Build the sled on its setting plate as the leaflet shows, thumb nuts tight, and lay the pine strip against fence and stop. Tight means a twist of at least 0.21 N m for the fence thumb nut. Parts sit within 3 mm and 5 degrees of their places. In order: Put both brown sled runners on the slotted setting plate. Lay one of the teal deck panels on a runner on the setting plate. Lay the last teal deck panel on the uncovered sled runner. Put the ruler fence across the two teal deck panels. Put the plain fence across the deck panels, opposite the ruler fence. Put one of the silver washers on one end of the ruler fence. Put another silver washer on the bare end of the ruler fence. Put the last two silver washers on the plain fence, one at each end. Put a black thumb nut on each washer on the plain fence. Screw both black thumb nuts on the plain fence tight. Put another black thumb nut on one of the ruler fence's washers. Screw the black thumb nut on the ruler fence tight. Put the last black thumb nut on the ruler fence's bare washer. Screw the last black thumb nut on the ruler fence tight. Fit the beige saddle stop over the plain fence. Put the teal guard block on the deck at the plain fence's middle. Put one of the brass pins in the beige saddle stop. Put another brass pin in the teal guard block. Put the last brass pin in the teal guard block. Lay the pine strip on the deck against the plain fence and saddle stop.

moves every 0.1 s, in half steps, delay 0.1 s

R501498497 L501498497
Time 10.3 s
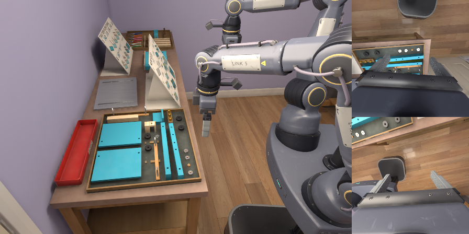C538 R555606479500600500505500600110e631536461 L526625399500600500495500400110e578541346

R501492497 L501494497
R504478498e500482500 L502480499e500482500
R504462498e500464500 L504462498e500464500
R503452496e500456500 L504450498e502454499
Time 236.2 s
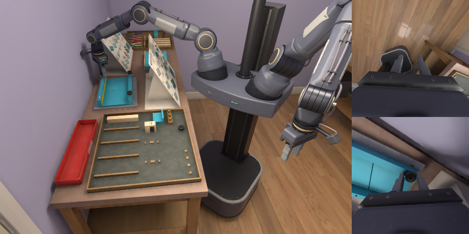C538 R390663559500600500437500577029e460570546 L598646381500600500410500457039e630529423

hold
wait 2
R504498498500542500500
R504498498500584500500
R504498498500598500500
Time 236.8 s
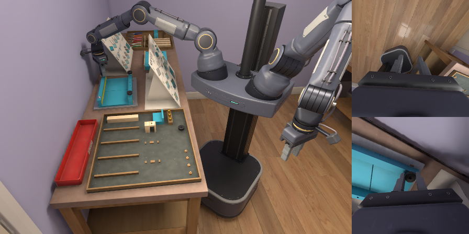C538 R390663559500600500447500585028e460570546 L598646381500600500410500457039e630529423

R504498498500600500500
R504498498500600500500
R504498498498602501500
R504498498498600501500
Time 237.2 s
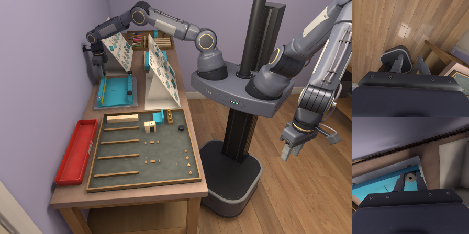C538 R390663560500600500518500598028e460571543 L598646381500600500410500457039e630529423

R504498498499598498500
R504498498497602499500
R503498496498600501500
R503498496500600500500
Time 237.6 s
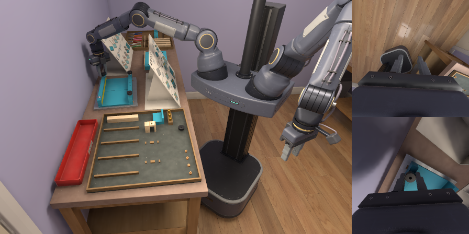C538 R390663560500600500580500560028e459571540 L598646381500600500410500457039e630529423

R503498496498602501500
R503498496498600501500
R503498496500594500515
R503498496500558500509
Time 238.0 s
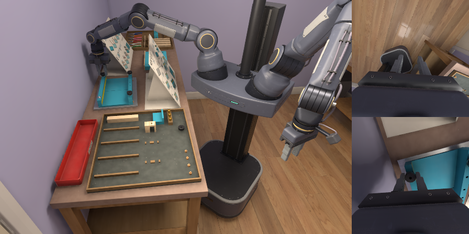C538 R390663560500600500599500490028e459572537 L598646381500600500410500457039e630529423

R501498497498522501500
hold
hold
hold
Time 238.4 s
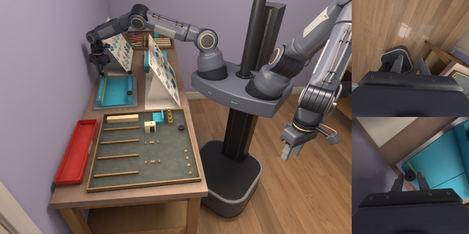C538 R390663559500600500593500464037e458573536 L598646381500600500410500456039e630529423

hold
R503498501
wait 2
R503498501500460500500
R503498501500422500500
R503496501501408502500
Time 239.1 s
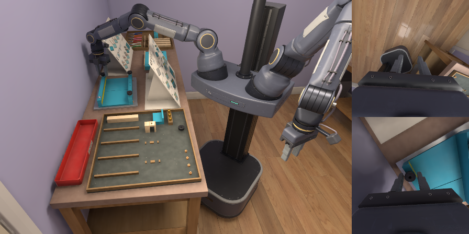C538 R390663559500600500599500484037e458573536 L598646381500600500410500457039e630529423

R502496499501408502500
R502498499500406500500
R501498502500408500500
R502498504500408500500
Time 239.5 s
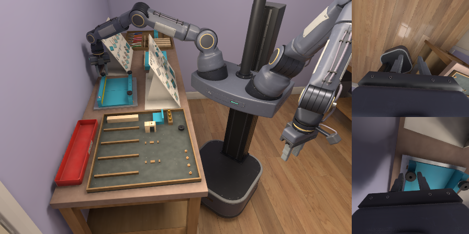C538 R390663559500600500586500551037e459571539 L598646381500600500410500457039e630529423

R503498501500408500500
R502498499500406500500
R502498499501406502500
R503496501501406502500
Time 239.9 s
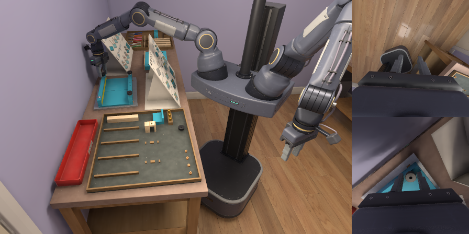C538 R390663559500600500534500594037e459571542 L598646381500600500410500457039e630529423

R503496501500414500500
R503498501500446500500
R503500501500480500500
hold
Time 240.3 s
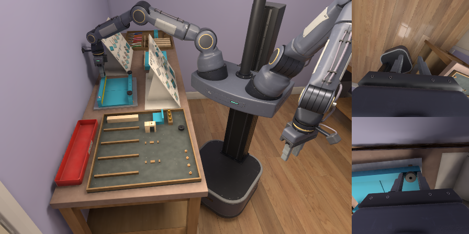C538 R390663559500600500484500599037e460570545 L598646381500600500410500457039e630529423

R503498501500502500483
hold
R502498499500500500500
hold
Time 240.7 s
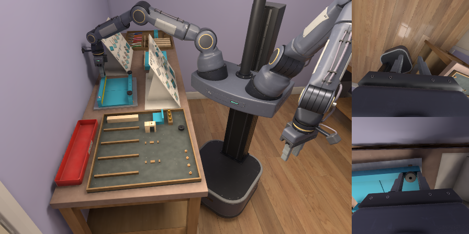C538 R390663559500600500484500599036e460571545 L598646381500600500410500457039e630529423

hold
R504498498
hold
R504498498500500500492
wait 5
R504498498500538500500
R504498498500578500500
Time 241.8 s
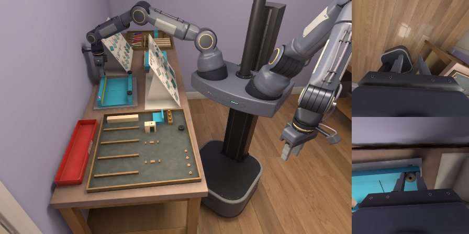C538 R390663560500600500484500599028e460571545 L598646381500600500410500457039e630529423

R504498498500592500500e496504478
R504498498498592501500
R504498498498594501500
R504498498500596500500
